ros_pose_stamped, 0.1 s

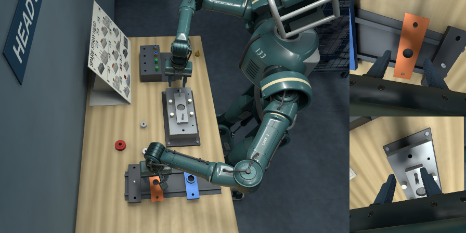R 409 -2 138, 0 0 -100, -100 1 0, 50. L 480 407 57, -1 0 -100, 99 15 -1, 66. Base. Camera 452 875 1179, -3 -56 -83, -100 -2 5
right_pose: {position: {x: 0.4086, y: -0.0021, z: 0.1384}, orientation: {x: -0.704, y: 0.710, z: -0.002, w: 0.002}}
right_gripper: {position: 0.0499}
left_pose: {position: {x: 0.4795, y: 0.4073, z: 0.0565}, orientation: {x: -0.653, y: -0.757, z: 0.002, w: 0.002}}
left_gripper: {position: 0.0658}
base: {forward: 0.0000, left: 0.0000, turn_left: 0.000}

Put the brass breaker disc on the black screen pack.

right_pose: {position: {x: 0.4203, y: -0.0545, z: 0.1161}, orientation: {x: -0.573, y: 0.819, z: 0.000, w: 0.002}}
left_pose: {position: {x: 0.4795, y: 0.4072, z: 0.0567}, orientation: {x: -0.653, y: -0.757, z: 0.002, w: 0.002}}
